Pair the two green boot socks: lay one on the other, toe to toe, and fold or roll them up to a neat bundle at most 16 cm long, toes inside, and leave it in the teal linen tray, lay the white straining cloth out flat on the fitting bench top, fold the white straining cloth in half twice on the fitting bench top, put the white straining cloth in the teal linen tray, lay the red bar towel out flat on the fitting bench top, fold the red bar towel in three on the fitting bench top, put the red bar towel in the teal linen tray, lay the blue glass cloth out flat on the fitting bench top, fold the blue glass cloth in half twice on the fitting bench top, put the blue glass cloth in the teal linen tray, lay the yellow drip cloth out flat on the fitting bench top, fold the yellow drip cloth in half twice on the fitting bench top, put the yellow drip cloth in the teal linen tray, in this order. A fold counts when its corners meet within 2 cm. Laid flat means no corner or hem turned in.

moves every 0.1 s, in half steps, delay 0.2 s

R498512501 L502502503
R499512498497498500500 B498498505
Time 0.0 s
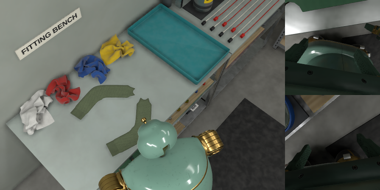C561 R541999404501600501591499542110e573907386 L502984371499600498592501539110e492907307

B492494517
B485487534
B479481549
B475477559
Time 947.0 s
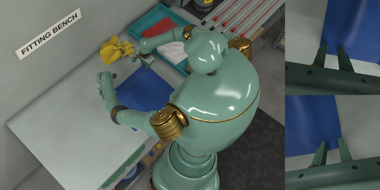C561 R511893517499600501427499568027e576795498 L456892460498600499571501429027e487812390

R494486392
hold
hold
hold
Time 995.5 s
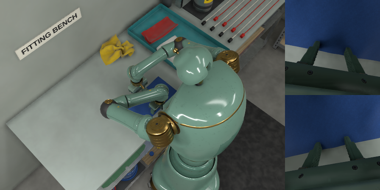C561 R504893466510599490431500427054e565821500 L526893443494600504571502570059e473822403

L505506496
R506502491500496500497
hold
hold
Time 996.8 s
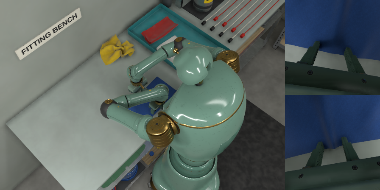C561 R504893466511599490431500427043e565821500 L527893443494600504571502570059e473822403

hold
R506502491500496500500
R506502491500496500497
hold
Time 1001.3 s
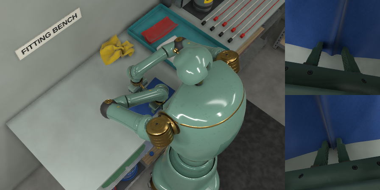C561 R504893466510599490432500427020e565821500 L527893443494600504571501570045e473822403

hold
L505508496
hold
hold
L506506498
hold
hold
hold
L505508496
hold
L505506496
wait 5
L505508496
hold
hold
R506504491 L506506498
hold
R506502491
L505508496
hold
L505506496
R506502491500498500497 L505506496498500501497
hold
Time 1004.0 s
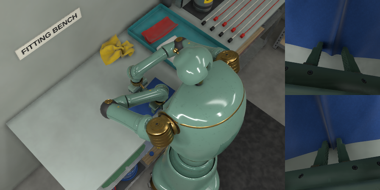C561 R504893466510599490432500427020e565821500 L527893443494600504571501570045e473822403

R506502491498496501497 L506506498498500501497
hold
hold
L505508496
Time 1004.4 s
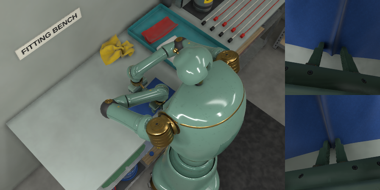C561 R504893466510599489431499427014e565821500 L527893443493600504571502570040e473821403

hold
hold
R506502491500498500497 L505506496500500500497
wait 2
L506508498498500501497
hold
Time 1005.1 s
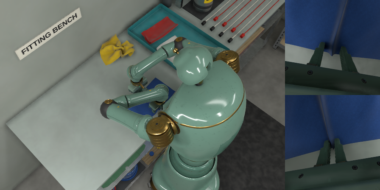C561 R504893466511599489431500428011e565821500 L527893443494600504571501570037e473822403

hold
R504502489501496502497 L506506495498500501497
R504502489501496502507
L505506496500500500497
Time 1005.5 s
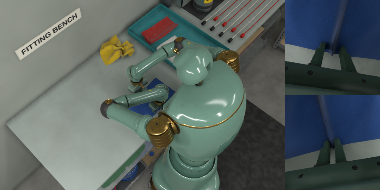C561 R504893466511599489431500427011e565821500 L527893443494600504571502570034e473822403

hold
hold
L506508498
hold
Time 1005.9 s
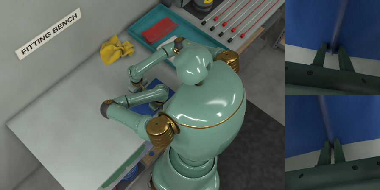C561 R504893466510599490431500427009e565821500 L527893443494600504571501570028e473822403

hold
L505506496
hold
hold
hold
hold
hold
hold
L506508498
hold
L505506496
hold
hold
hold
hold
hold
hold
L505508496
hold
hold
L505506496
hold
hold
hold
hold
L506508498
hold
L505506496
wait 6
L505508496
hold
hold
L505506496
hold
hold
hold
hold
L506508498
R506502491498498501497 L506508498498500501497
L505506496
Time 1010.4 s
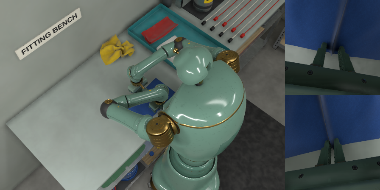C561 R504893466510599490431500427009e565821500 L527893443494600504571501570028e473822403

L505506496498498501497
hold
L505508496500500500497
hold
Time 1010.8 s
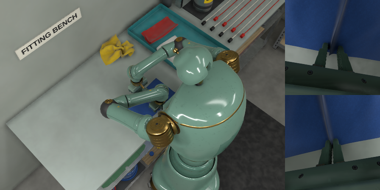C561 R504893466510599490431499428005e565821500 L527893443494600504571502571023e473821403

L505506496
L506506498498500501500
L506506498498500501497
hold
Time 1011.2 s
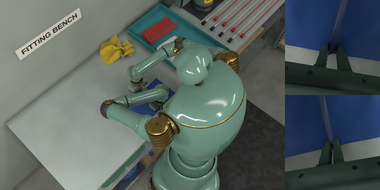C561 R504893466510599490431500427005e565821500 L527893443494600504571501571020e473822403

L506508495498500501497
hold
L505506496
hold
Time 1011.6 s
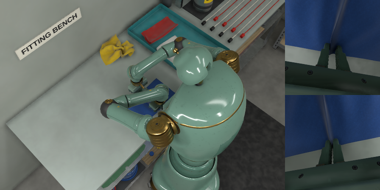C561 R504893466510599490431500427005e565821500 L527893443494600504571502571016e473821403

L505506496500500500497
hold
R506502491500496500500 L505508496498500501497
hold
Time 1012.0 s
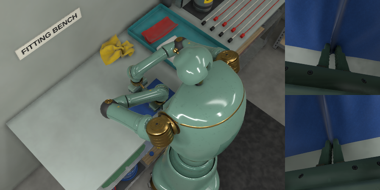C561 R504893466510599490431499428005e565821500 L527893443494600505571501570013e473821403

L505506496498500501497
hold
L505508496498500501497
hold
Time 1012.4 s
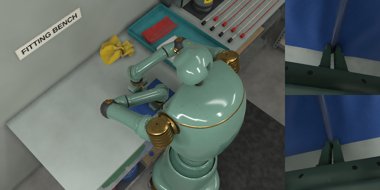C561 R504893466510599490431500427005e565821500 L527893443494600504571501570009e473821403

hold
L506506495
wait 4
R504494492 L505498496
R502484493 L503488498
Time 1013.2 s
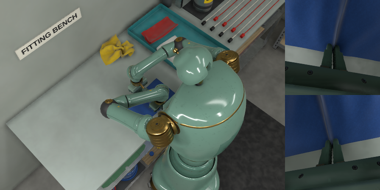C561 R504893466511599490431500427005e565821500 L527893443493600504571502570005e473821403

R501468494 L502476503
R500456497 L502466506
R499450498 L502458506497498500500
R498450497 L500454507
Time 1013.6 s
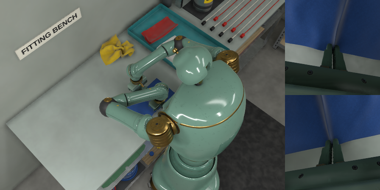C561 R503889467511599490431500427005e565820501 L526889443494600504571502570005e472819404

R495448496 L502454509
R495446496 L502454509
R498444497 L500454507
R497446500 L502464506
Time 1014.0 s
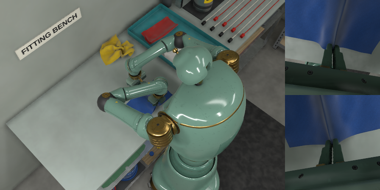C561 R501879469511599490431500428005e564813503 L525879446494600503570502571005e471811406

R500466497500496503500 L504484502
R504486492
hold
hold
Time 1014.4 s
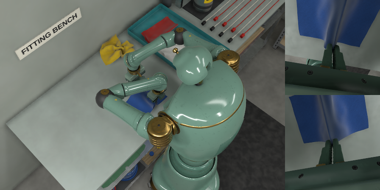C561 R500871471510599489431499427005e563807505 L523873447494600503570502571005e470804407

hold
R498496494 L502500503500502500500
R492496496 L493496508
R487492500501494502500 L482492513
R484488502 L477488520
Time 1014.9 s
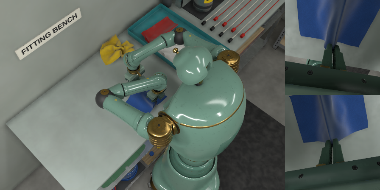C561 R499871471510599489431499427005e563807504 L523873448494600504571502570005e469804407

R483482500 L477482522
R484478499500494503500 L477474522500502500500
R487466500 L478464524501504502500e490502483
R490454497500494503500 L481456522501504502500
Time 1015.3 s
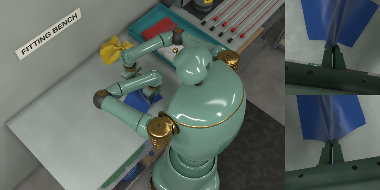C561 R494868475511599490431500428005e561806502 L517869452494600503571502570005e467801405

R494444495500494503500 L483448520500504500500
R496438491 L484444519500504500500
R499440486500492503500 L486448515501504502500
R503446480501492502500 L488454511501506502500
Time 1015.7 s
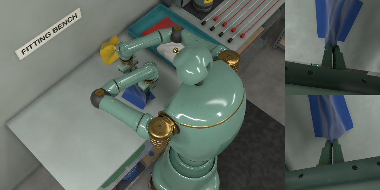C561 R490859480510599489429500430005e559801502 L511859457495600504573501568005e465796403

R508460474501496502500 L494466505500510500500
R512474469500500503500 L496476498500514500500
R516484468500508503500 L494486495498522501500
R522488469501514502500 L492490493498528501500
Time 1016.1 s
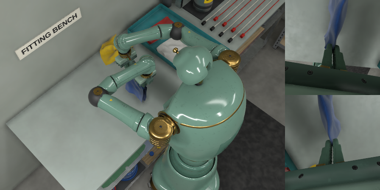C561 R488850483510599489425500434005e558794502 L508851458495600505577501563005e464789401

R526488471501516502500 L492490493501530502500e491542484
R528488471500516500500 L492490493501528502500
R532490473500518500500 L493494490500528500500
R535492476500518500500 L491494492500530500500
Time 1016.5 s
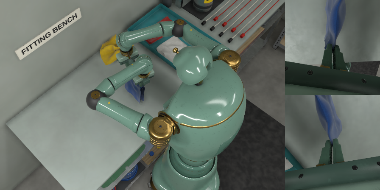C561 R490848484507599487413500451005e560792504 L505848457495600506589502547005e462789397

R534492479500518500500 L492494493500530500500
R533494480500520500500 L491494494500528500500
R534496482500520500500 L492494493501528502500
R534496485500520500500 L492494493501530502500
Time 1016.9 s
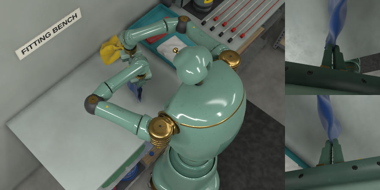C561 R494847484504599486404500471005e565790508 L502847455497600506597501526005e460792393

R533498488500520500500 L495496494500530500500
R532498486500522500500 L498498494500530500500
R531498482499522498500 L501498494499528498500
R532498479499522496500 L502498493498528497500
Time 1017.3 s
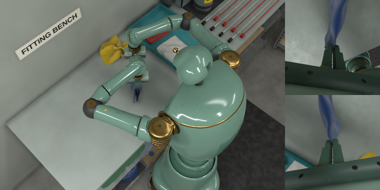C561 R498846486501599485400500493005e571788512 L499846454499600507600501504005e458794389

R534500475498522494500 L504500492498528494500e503544500
R535502474497524492500 L502500493498528494500
R535502474497524492500 L502500493498528494500
R535500474500524493500 L505498494498530494500
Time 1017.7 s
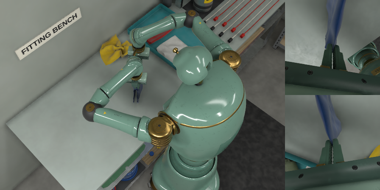C561 R503846485501599484401503514005e575786515 L498847453503600505598498483005e458797387

R537500470498524494500 L505498494498530494500
R536498468497526492500e488504494 L504498492499528496500
R536500468497528492500 L504498492498528494500
R536500468498526494500 L504498492496528495500
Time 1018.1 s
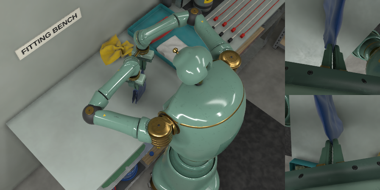C561 R508846481502598482407508535005e579784517 L498846451509600502592493462004e457800385

R537500470498526494500 L506498491496528495500
R536502468497528492500 L507500492498528494500
R533500468497526492500 L505500494499526496500
R528500471498522494500 L505500494499524496500
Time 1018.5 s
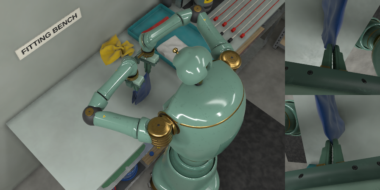C561 R515846476502598480417513554005e582781518 L498846449513599498581488443004e457802385

R524500479499518496500 L506498495499518496500
R518500484500512497500 L505500496499512498500
R512500489499506498500 L503500498500506500500
hold
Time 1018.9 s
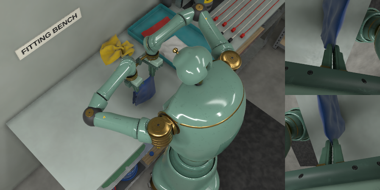C561 R520846471502598478427517566005e584779518 L498846448517598495571484431004e457803384

hold
hold
hold
hold
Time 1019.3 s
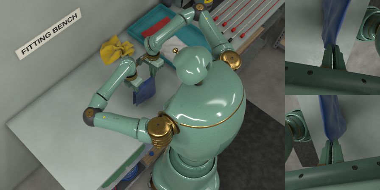C561 R521846470503597477428518567005e585778519 L498847448517598494570484430004e457803384

hold
hold
hold
hold
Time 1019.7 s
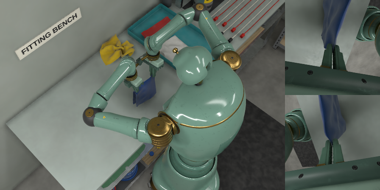C561 R521846470503597477428518567005e585778519 L498847448517598494570484430004e457803384

hold
hold
hold
hold
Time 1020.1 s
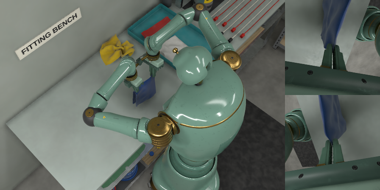C561 R521846470503597477428518567005e585778519 L498847448517598494570484430004e457803384

hold
hold
hold
hold
hold
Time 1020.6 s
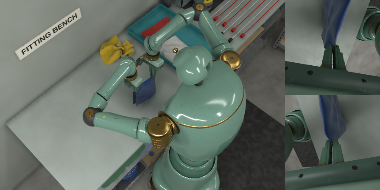C561 R521846470503597477428518567005e585778519 L498847448517598494570484430004e457803384

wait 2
R507502492500502500500 L511498494499502498500
R512502486499502498500 L517498490e510522517
R520500480498500497500 L524500485496500498500
R528500474496500495500 L530500480495498496500
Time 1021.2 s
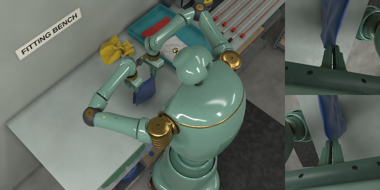C561 R521846470503597477429518568005e585778519 L499846447517598493569483430004e457803384

R531502472495500494500 L534500475495500494500
R533502468492500493500 L536500471494500492500
R535502466492500493500 L536500468492500493500
R535502466494500492500 L536502471494500495500
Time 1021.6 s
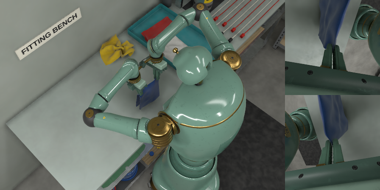C561 R527846465506596474429523567005e585778519 L504847442521597490569478431004e457804384

R535504466494500492500 L534502472492500493500
R534504465492500493500 L534504472492500493500
R532506466494502495500 L536504471492500493500
R533510468495500494500 L538506471494500495500e508526504
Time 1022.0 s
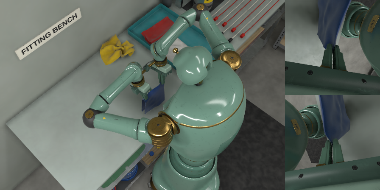C561 R534847458512594469431530565005e586779519 L511847436526595485568471432004e457804383

R535514466495500494500 L540508470495500494500
R537516462495500494500 L542514469495500494500
R534516465495500494500 L539516468494500495500
R529518468495500494500 L534516472494500495500
